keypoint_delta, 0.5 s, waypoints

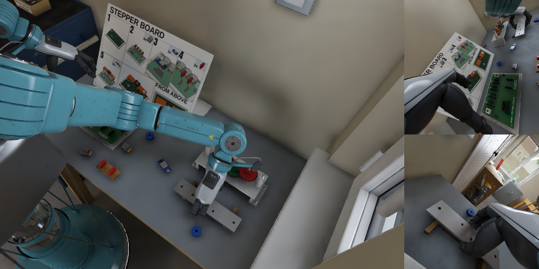R 69 758 300, 0 100 0, -57 0 -82, 40, tips 15 21 124, 21 75 125, 4 76 125. L -346 606 625, 0 100 0, -95 0 -31, 96, tips 15 12 123, 21 -106 124, 4 -106 125. Base. Camera 786, 6 81 58, 100 -7 0

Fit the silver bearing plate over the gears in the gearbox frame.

R501411503468501495534500503t501509499i500493499m500498500
